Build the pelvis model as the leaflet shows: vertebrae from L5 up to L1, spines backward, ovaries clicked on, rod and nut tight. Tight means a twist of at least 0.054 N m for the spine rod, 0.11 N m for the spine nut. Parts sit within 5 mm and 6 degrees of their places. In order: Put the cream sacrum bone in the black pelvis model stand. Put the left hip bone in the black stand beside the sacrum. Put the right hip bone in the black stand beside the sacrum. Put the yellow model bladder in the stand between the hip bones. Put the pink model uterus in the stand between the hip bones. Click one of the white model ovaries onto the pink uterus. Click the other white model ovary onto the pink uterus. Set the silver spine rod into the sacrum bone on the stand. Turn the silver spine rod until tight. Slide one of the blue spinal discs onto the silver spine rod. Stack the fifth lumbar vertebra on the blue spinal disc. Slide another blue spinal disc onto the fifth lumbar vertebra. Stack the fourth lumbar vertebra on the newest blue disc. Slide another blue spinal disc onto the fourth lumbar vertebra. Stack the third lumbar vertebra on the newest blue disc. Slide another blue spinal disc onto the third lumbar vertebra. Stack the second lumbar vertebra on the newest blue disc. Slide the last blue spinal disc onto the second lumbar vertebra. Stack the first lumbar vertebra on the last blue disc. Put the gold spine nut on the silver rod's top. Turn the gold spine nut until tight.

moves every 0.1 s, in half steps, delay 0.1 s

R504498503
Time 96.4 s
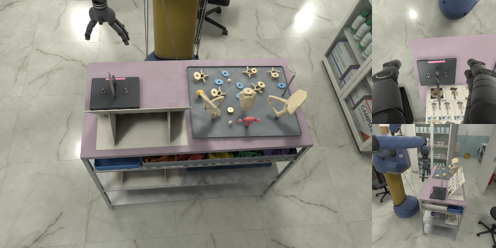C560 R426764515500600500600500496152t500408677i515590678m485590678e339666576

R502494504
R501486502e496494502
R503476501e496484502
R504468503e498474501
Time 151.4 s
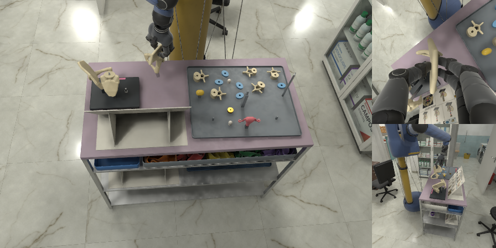C560 R482758493490596528582524448008t500485676i515515678m485515678e403638517

R426494467502498512500e507452501
R432496466501498515500e514458488
R438496465501498515500e517464482
R446498465503498514500e519470476
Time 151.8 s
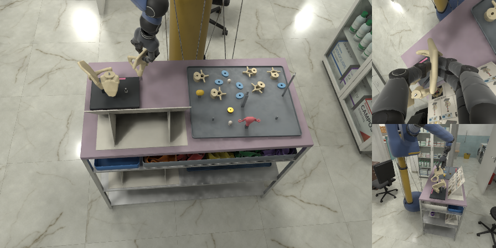C560 R467757485481594530580532449008t500485676i515515678m485515678e405628516

R454502465502496512500e526476468
R463506465502496512500e528482463
R474510473501498511500e522490468
R483516484500498509500e515500474
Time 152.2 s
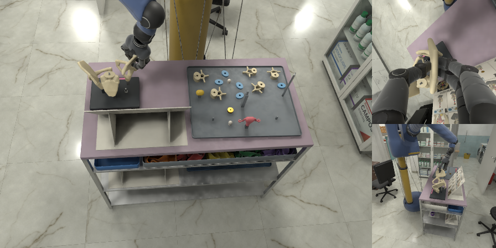C560 R458759477474591531578539451008t500485676i515515678m485515678e411624509

R491512496e509504484
hold
hold
hold
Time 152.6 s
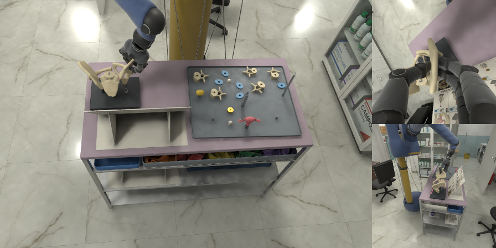C560 R457761476472591531578541452008t500485676i515515678m485515678e412624507

hold
hold
hold
R503498501
hold
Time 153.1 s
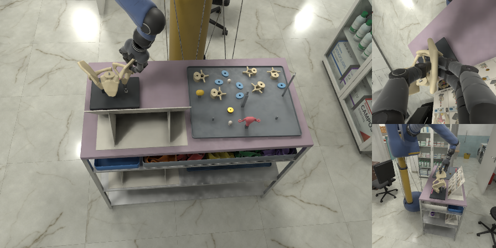C560 R457761476471591531578541452008t500485676i515515678m485515678e412625507

hold
R501504502
R501512502500502500500e506502490
R501516502e510498485
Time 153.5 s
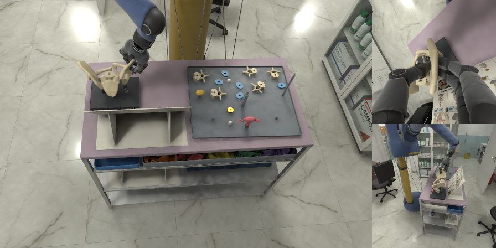C560 R457763475472591531577541452008t500485676i515515678m485515678e413625506

R502514504e512498485
R502506504
hold
hold
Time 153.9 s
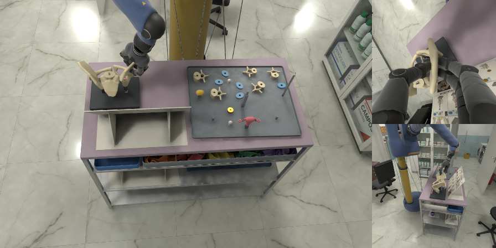C560 R457766475472591531577541451008t500485676i515515678m485515678e414625504

R500496504
hold
hold
R502504504
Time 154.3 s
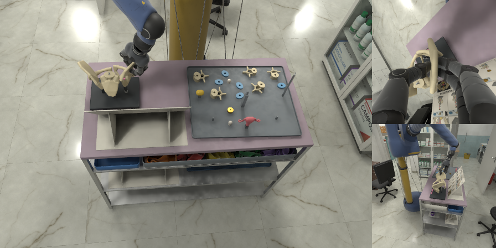C560 R457766475472591531577541451008t500485676i515515678m485515678e414624504

R503512505e508500489
R503516505e512502485
R502516504e510504485
hold
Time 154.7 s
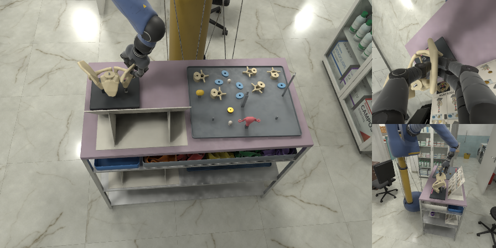C560 R457770476472591531577541451008t500485676i515515678m485515678e416625502

R499500503t500519491m500482492
hold
hold
Rt500515494i500488496m500487495
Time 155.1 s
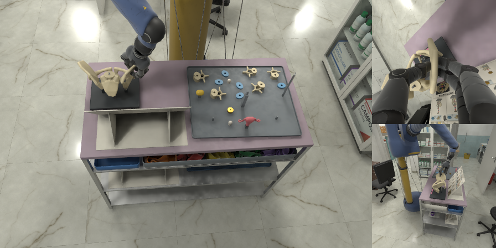C560 R457770476472591531577541451008t500485676i515515678m485515678e416625502

Rt500505498i500496498m500495498
Rt500499500i500501500m500501500
Rt500498500i500502500m500502500
Rt500497500i500503500m500503500
Rt500496500i500504500m500504500
R500498504t500487500i500512500m500512500
Rt500487500i500512500m500512500
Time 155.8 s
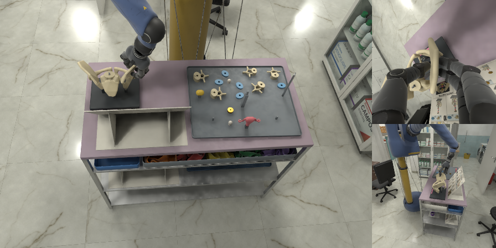C560 R457770476472591531577541451017t500480677i515519678m485519678e416625502

hold
hold
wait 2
R501496502
R504484498e508490494
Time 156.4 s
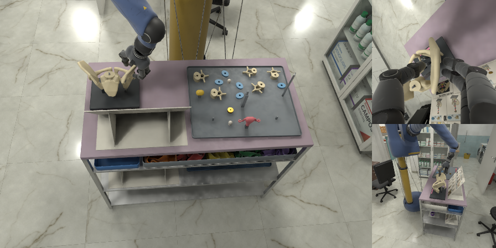C560 R457770476472591531577541451040t500468677i515530678m485530678e416625502

R510470493e517472489
R519446485e522456491
R524432481e526442493
R521434484499498498500e530440493
